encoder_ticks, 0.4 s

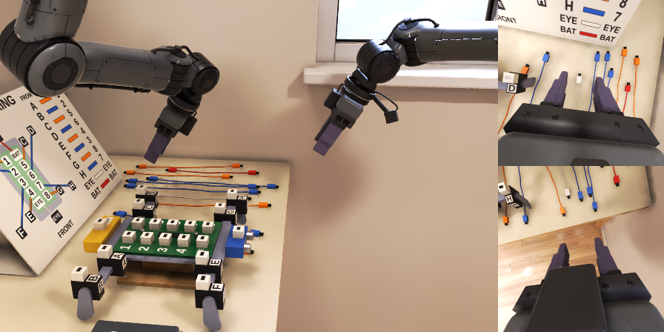R joints 23 25 -49 90 -62 -33 25, 400 -22 144, 6 48 -87, 100 -6 3, 48. L joints 0 30 -28 96 -10 -96 -52, 378 349 115, 0 51 -86, 100 0 0, 46. Torso joints 660. Base. Camera -608 13 504, 92 11 -38, 12 -99 0
2312,2334,1493,3076,1345,1673,2337,48,2043,2385,1734,3139,1930,953,1461,46,660,0,0,2048

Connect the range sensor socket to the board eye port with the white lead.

2311,2319,1480,3051,1351,1681,2317,41,2167,2417,1509,3038,1946,906,1596,39,660,0,0,2048
